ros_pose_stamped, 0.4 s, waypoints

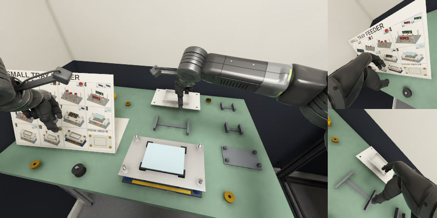R 594 -57 141, 1 -2 -100, 100 0 1, 96, tips 15 -8 124, 24 102 125, 6 102 125, -10 40 66, -22 39 59. L 409 326 195, -2 4 -100, -87 -50 0, 40, tips 15 -19 124, 24 -74 126, 7 -74 126, -10 -40 66, -21 -39 60. Base. Head 1 35. Camera 142 3 488, 75 1 -67, 1 -100 0
right_pose: {position: {x: 0.5943, y: -0.0570, z: 0.1410}, orientation: {x: 0.706, y: 0.708, z: -0.005, w: 0.009}}
right_gripper: {position: 0.0956}
right_thumb: {thumb_x: 0.0153, thumb_y: -0.0084, thumb_z: 0.1239}
right_index: {index_x: 0.0237, index_y: 0.1020, index_z: 0.1252}
right_middle: {middle_x: 0.0061, middle_y: 0.1024, middle_z: 0.1253}
right_ring: {ring_x: -0.0103, ring_y: 0.0401, ring_z: 0.0662}
right_little: {little_x: -0.0216, little_y: 0.0390, little_z: 0.0592}
left_pose: {position: {x: 0.4088, y: 0.3263, z: 0.1952}, orientation: {x: -0.866, y: 0.500, z: 0.016, w: 0.012}}
left_gripper: {position: 0.0396}
left_thumb: {thumb_x: 0.0148, thumb_y: -0.0194, thumb_z: 0.1243}
left_index: {index_x: 0.0242, index_y: -0.0739, index_z: 0.1258}
left_middle: {middle_x: 0.0066, middle_y: -0.0741, middle_z: 0.1255}
left_ring: {ring_x: -0.0098, ring_y: -0.0399, ring_z: 0.0658}
left_little: {little_x: -0.0214, little_y: -0.0387, little_z: 0.0595}
base: {forward: 0.0000, left: 0.0000, turn_left: 0.000}
head: {pan: 0.013, tilt: 0.609}

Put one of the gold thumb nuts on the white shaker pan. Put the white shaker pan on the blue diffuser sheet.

right_pose: {position: {x: 0.5949, y: -0.0577, z: 0.1412}, orientation: {x: 0.703, y: 0.711, z: -0.004, w: 0.010}}
right_gripper: {position: 0.0957}
right_thumb: {thumb_x: 0.0154, thumb_y: -0.0089, thumb_z: 0.1242}
right_index: {index_x: 0.0236, index_y: 0.1015, index_z: 0.1253}
right_middle: {middle_x: 0.0061, middle_y: 0.1022, middle_z: 0.1253}
right_ring: {ring_x: -0.0103, ring_y: 0.0410, ring_z: 0.0656}
right_little: {little_x: -0.0213, little_y: 0.0390, little_z: 0.0592}
left_pose: {position: {x: 0.4087, y: 0.3256, z: 0.1955}, orientation: {x: -0.866, y: 0.500, z: 0.015, w: 0.012}}
left_thumb: {thumb_x: 0.0149, thumb_y: -0.0191, thumb_z: 0.1246}
left_index: {index_x: 0.0242, index_y: -0.0741, index_z: 0.1259}
left_middle: {middle_x: 0.0066, middle_y: -0.0742, middle_z: 0.1255}
left_ring: {ring_x: -0.0098, ring_y: -0.0398, ring_z: 0.0657}
left_little: {little_x: -0.0212, little_y: -0.0387, little_z: 0.0596}
base: {forward: -0.0056, left: 0.0182, turn_left: 0.104}
